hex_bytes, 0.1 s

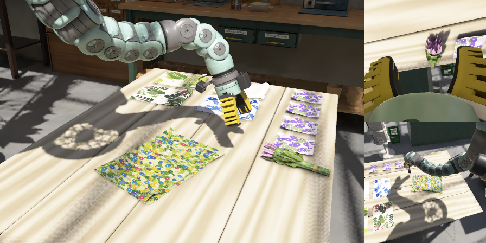R 158 401 859, 39 90 -19, 44 0 90, 68. Camera 513, 1 44 90, 100 -2 0

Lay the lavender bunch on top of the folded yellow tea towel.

75A80484F7EB7A67DA370
